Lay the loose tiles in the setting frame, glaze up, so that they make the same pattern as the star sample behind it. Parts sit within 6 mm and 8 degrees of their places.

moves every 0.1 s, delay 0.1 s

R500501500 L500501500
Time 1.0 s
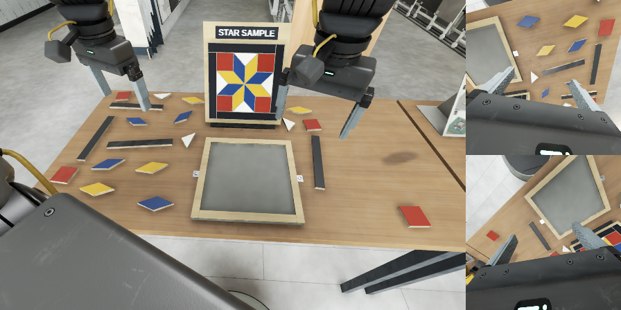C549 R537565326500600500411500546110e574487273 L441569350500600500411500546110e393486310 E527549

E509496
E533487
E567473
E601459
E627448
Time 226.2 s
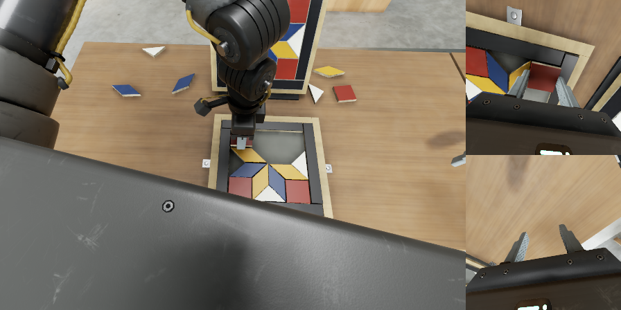C566 R630607288499600500580500440062e657527236 L506619317499600500504500600054e460524346 E514566

L500507500500500499500
L500506500
hold
hold
hold
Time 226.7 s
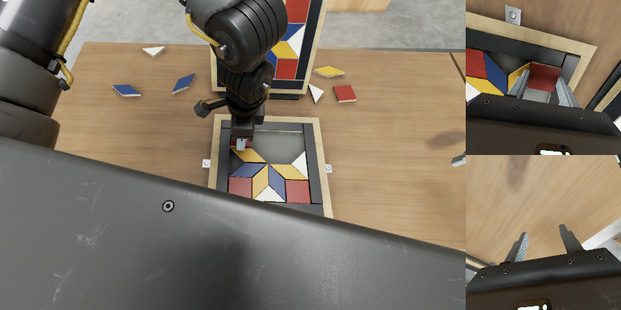C566 R630607288499600500580500440062e657527236 L506621317500600500504500600054e460525346 E514566

L500504500
hold
hold
hold
L500503500500500500514
L500503500500500500508
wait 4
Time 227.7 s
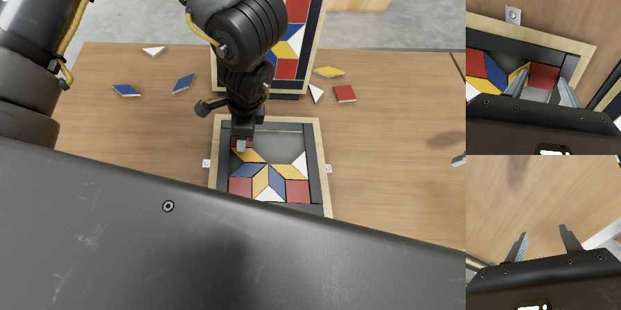C566 R630607288499600500580500440062e657527236 L506620317500600500504500600062e460525346 E514566

hold
L499502500
L500499500
L500495500
L499493500
L498492500e497486497
L494492501
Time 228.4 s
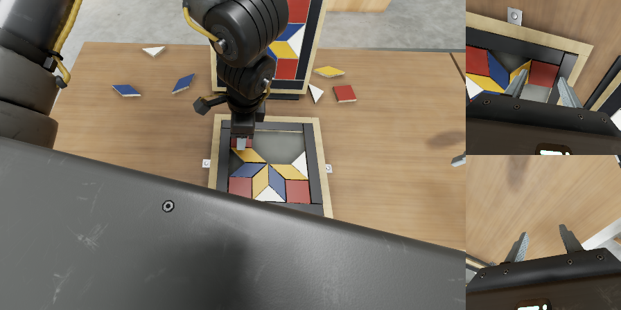C566 R630607288499600500580500440062e657527236 L506617317500600500504500600062e459521345 E514566

L490493503500499500503
L483497505
L476500509500498500500
L468502512500498500500
L462503516500498500496
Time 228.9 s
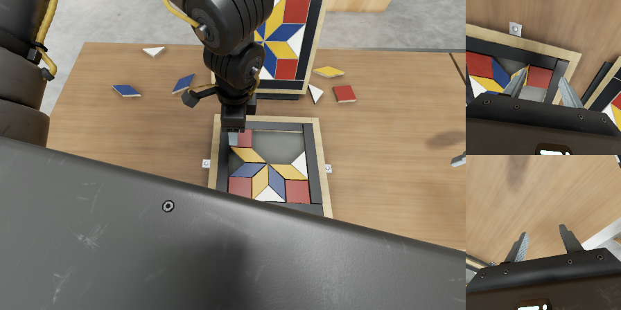C566 R630607288499600500580500440062e657527236 L498613319500600500502500600065e448518346 E514566

L457504519500498501500
L454505523500498501500
L454505526500498500500e442502496
L454505528500498500495
L455504530500497500500
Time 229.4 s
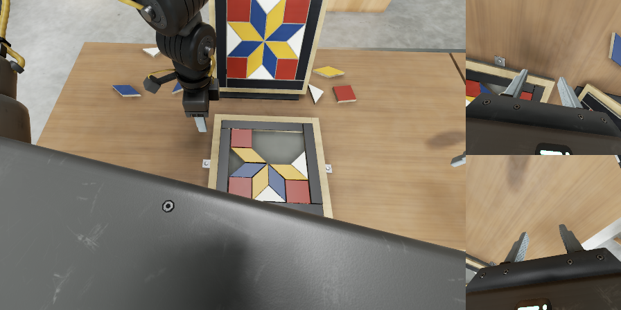C566 R630607288499600500580501440062e657527236 L477613330500600500499500600056e422520345 E514566

L457504532
L459504535500498500500
L461503538500498500500e461503486
L464503540500497501500
L467503542501497501500
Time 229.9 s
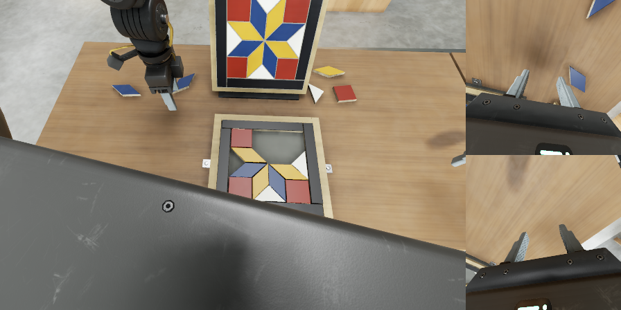C566 R630607288499600500580500440062e657527236 L456613349500600499495501600056e400522339 E514566

L470504544
L472504546501498500500
L475504547500498500500
L477505549500497500500
L481504550e513500506
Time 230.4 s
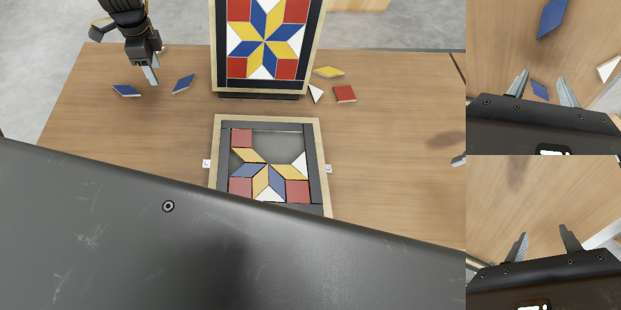C566 R630607288499600500580500440062e657527236 L443613368500600499492501600056e396525338 E514566

L484504550501498501500
L488504548501498501500
L492505544501497500500
L494507538
L496510531501498500500
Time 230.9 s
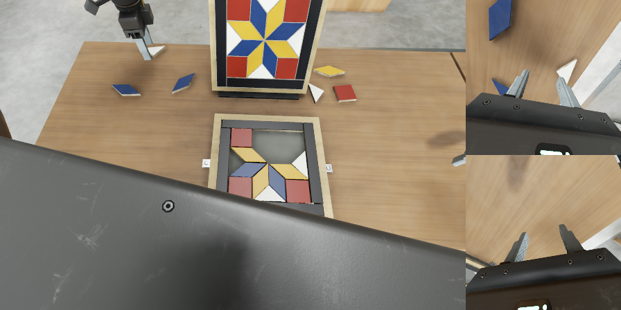C566 R630607288499600500580500440062e657527236 L436613391500600499488501599056e406526343 E514566

L498511523
L499513516501499501500
L500512510
L500512504
L500509501500499500500
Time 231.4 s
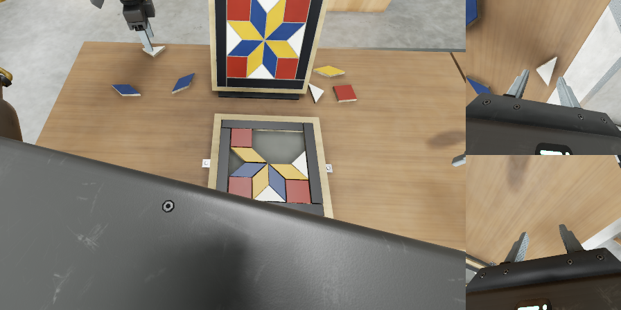C566 R630607288499600500580500440062e657527236 L435617400500600500486500599056e413530346 E514566

L500507500
hold
hold
hold
hold
L499505500
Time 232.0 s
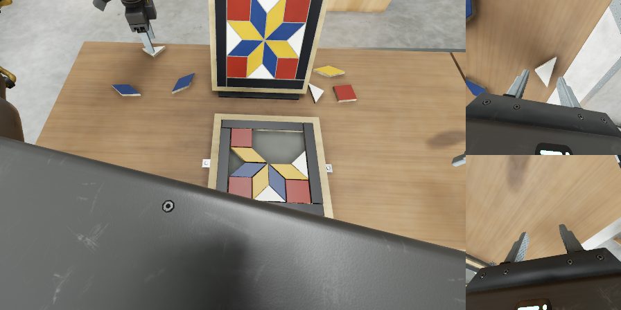C566 R630607288499600500580500440062e657527236 L435618400500600500485500599056e413530346 E514566

L499507500
L499511499
L499515499501500500500
L499517499
L499517500
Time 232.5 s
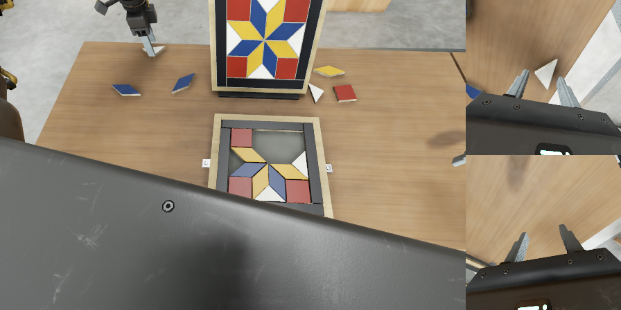C566 R630607288499600500580500440062e657527236 L435622400500600500485500599056e412532346 E514566

L500513500
L500509500
L501506500
hold
L500504500500500500496
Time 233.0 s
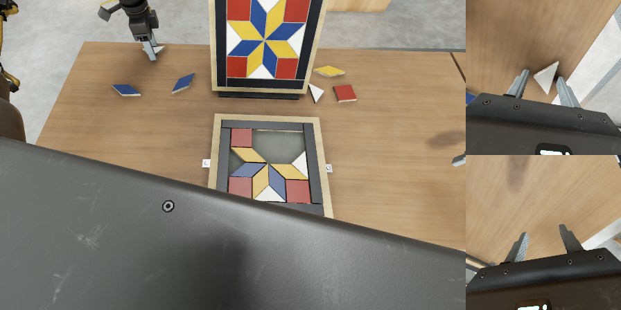C566 R630607288499600500580500440062e657527236 L435625400500600500485500599056e412534346 E514566

hold
L499503500500500500496
hold
L500504499500500500496
hold
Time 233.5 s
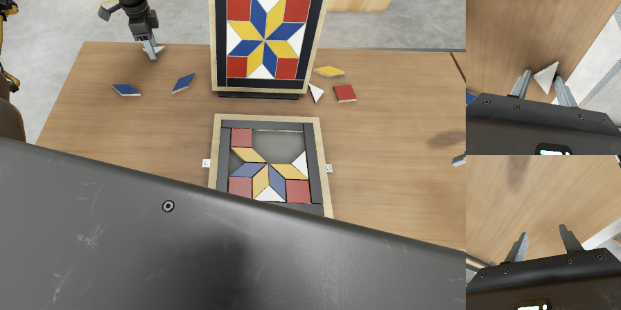C566 R630607288499600500580500440062e657527236 L435624400500600500485500599044e412534346 E514566

L500504500500500500496
hold
L500504500500500500496
hold
L500504500500500500496
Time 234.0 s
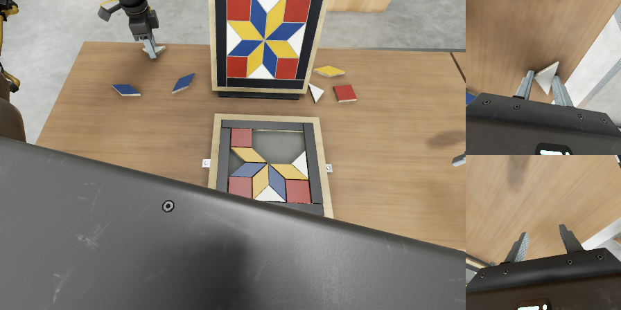C566 R630607288499600500580500440062e657527236 L435624400500600500485500599037e412534346 E514566

hold
L500504500500500500496
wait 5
L500503500
L500500500
L500495500
L500491500
L500487499
L500486499e499486497
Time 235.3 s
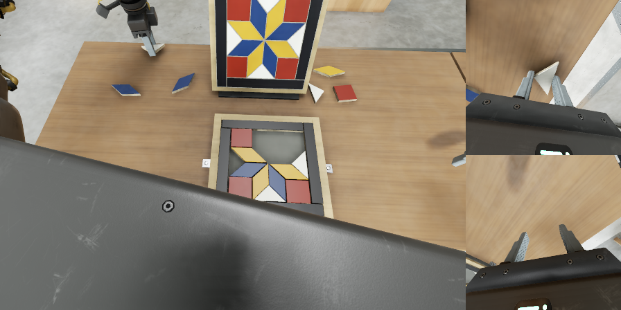C566 R630607288499600500580500440062e657527236 L435621400500600500485500599037e412532346 E514566

L500486497500501500500
L500488494
L501492490
L501497486500501500500
L502501481
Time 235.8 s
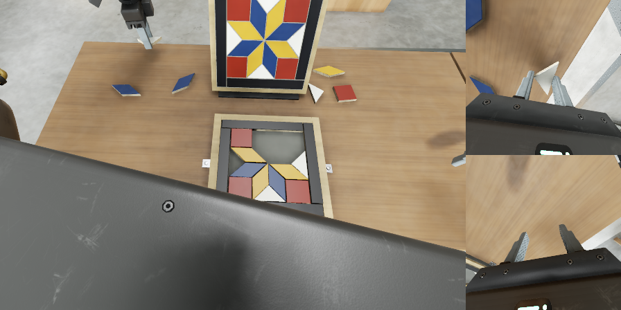C566 R630607288499600500580500440062e657527236 L435614397500600501486499599037e408526344 E514566

L504503475499502499500
L506504470
L508504466499502500500
L510504463
L513504460500502500500e485495492
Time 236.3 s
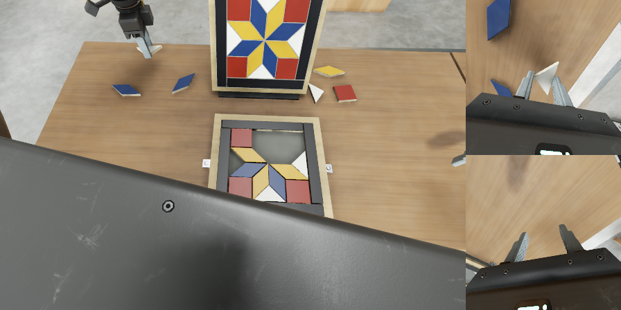C566 R630607288499600500580500440062e657527236 L438613384500600500489500599037e399525340 E514566

L516504459
L518504458500502500500
L521504459
L523504459499502500500
L525504461
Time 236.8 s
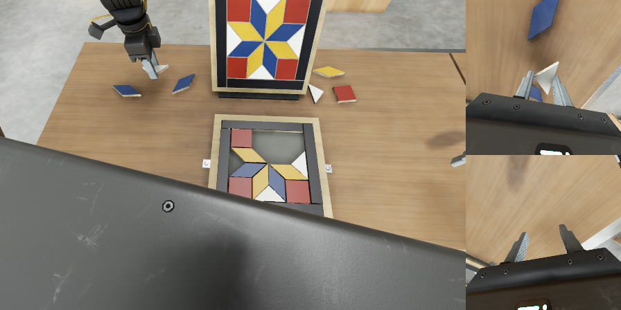C566 R630607288499600500580500440062e657527236 L446614364500600501491499600037e396524338 E514566

L527504463499502500500e514496505
L530504465
L531503466499502500500
L533503468499502499500
L534504470e533494511
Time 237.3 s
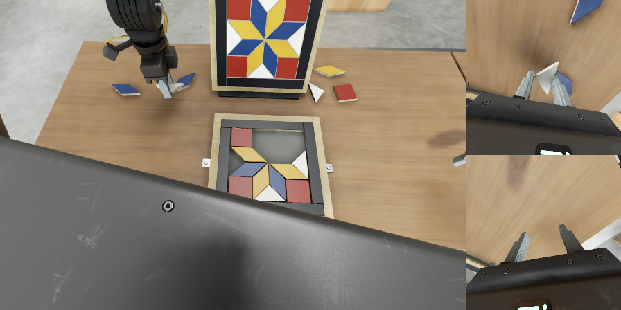C566 R630606288499600500580500440062e657527236 L460613347499600500494500600037e406522342 E514566

L536504472500502500500
L537503474500502500500
L539504476
L539504478499502500500
L540504478
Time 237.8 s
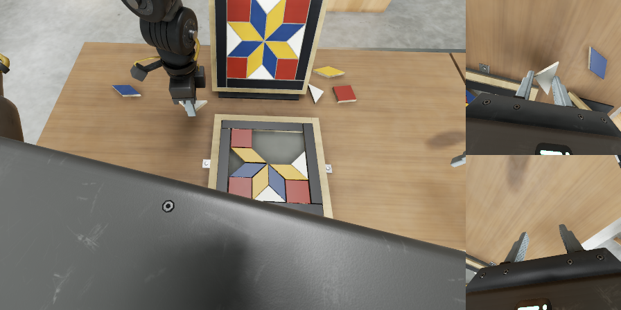C566 R630607288499600500580500440062e657527236 L478614334500600500497500600037e426521347 E514566

L541504480500502500500
L542504481e548497499
L542504483500502499500
L542503485
L541503486500502500500
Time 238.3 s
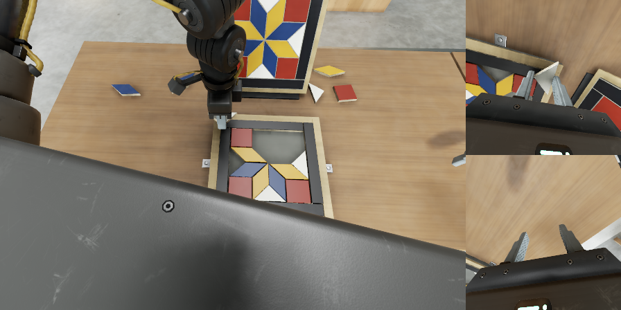C566 R630606288499600500580500440062e657527236 L498613325500600500500500600037e449519346 E514566

L539505487500502500500
L537505489
L532504491500501499500e532499492
L528504493500502500500
L522506495
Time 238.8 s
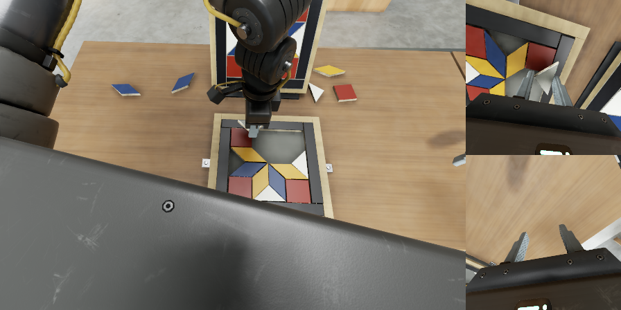C566 R630607288499600500580500440062e657527236 L516614319500600500502500600037e467520343 E514566

L517510496
L512510498500501499500
L508511499
L503510499
L501509499
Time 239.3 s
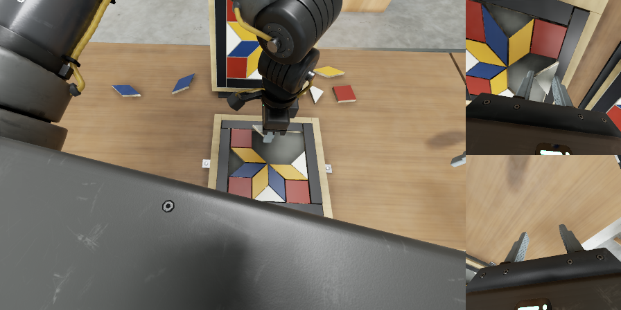C566 R630607288499600500580500440062e657527236 L523617318500600500504500600037e473523341 E514566

L500507500
L500506500
hold
L500504500
hold
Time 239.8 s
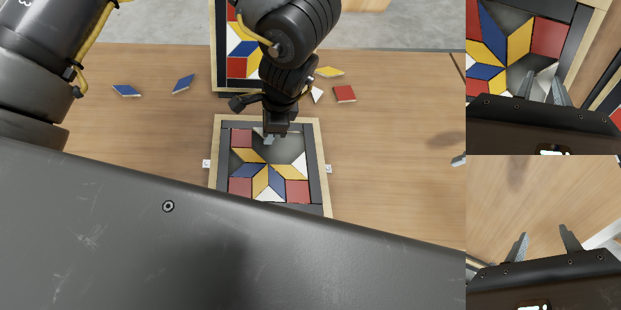C566 R630607288499600500580500440062e657527236 L523618318500600500504500600037e473524342 E514566

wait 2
L500504500
L500505501
L500507501
L500508501500499500500
L501508500
L500508500
L500508499
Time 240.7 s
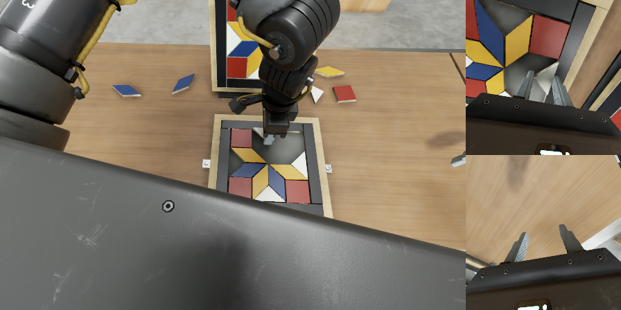C566 R630607288499600500580500440062e657527236 L523620318500600500504500600037e474525342 E514566

hold
L500505500
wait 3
L499504500
hold
hold
L500504500500500500514
L500504500500500500508
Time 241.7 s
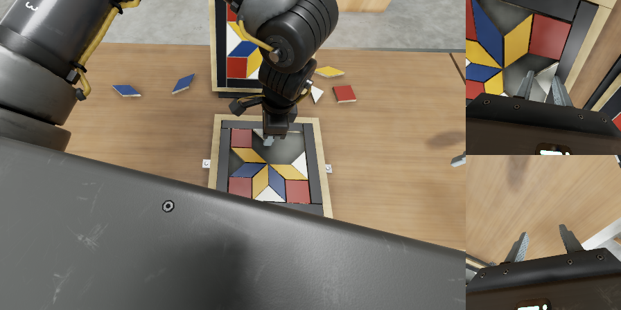C566 R630607288499600500580500440062e657527236 L523621318500600500504500600037e474526342 E514566

hold
hold
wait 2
L499503500
L499501500
L500498500
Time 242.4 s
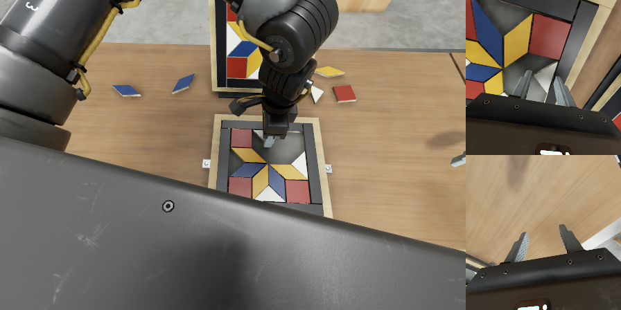C566 R630607288499600500580500440062e657527236 L523620318500600500504500600045e473526342 E514566

L500496500
L499494500
L498492500
L495492501
L490493502500500500504
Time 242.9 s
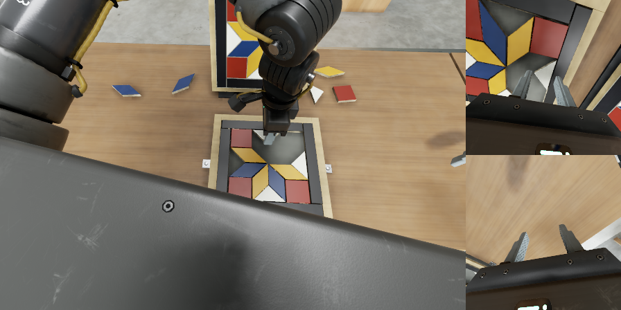C566 R630607288499600500580500440062e657527236 L523616318500600500504500600045e472522342 E514566

L483497503
L476500505500499500500
L467503507e471495507
L461504509
L455504510500499500500
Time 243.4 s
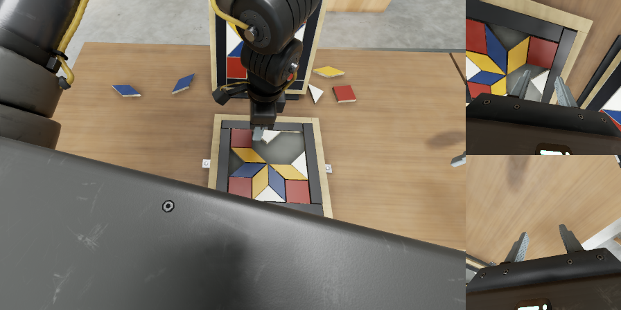C566 R630607288499600500580501440062e657527236 L512614320500600500503500600049e460520345 E514566

L452504511
L450503513
L450503514500499500503
L450503514e446498499
L450504514500499501500
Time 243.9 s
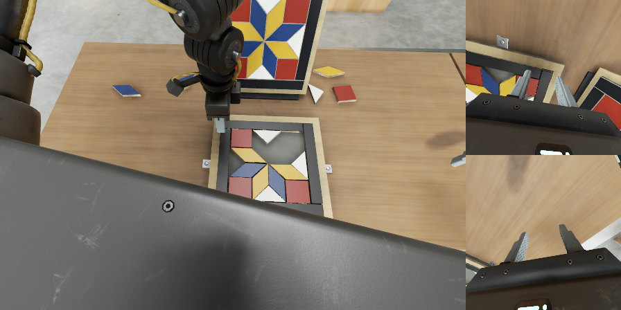C566 R630607288499600500580501440062e657527236 L489613326501600500501500600052e434520347 E514566

L451504516
L451504517
L451504519500499500500
L452504519500499500505
L453503520e449503481
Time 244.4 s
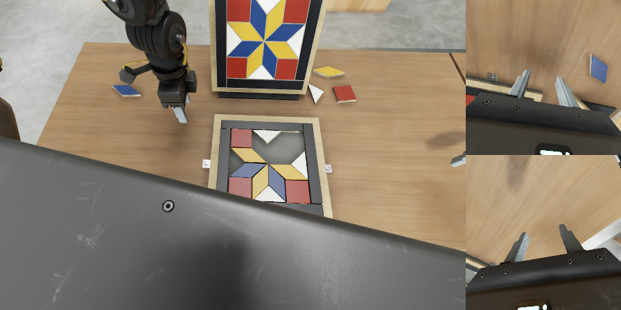C566 R630607288499600500580501440062e657527236 L465613334500600500500500600052e406522342 E514566

L453503521500499501500
L454503523500499501497
L454504524
L456504525500499500500
L456504526
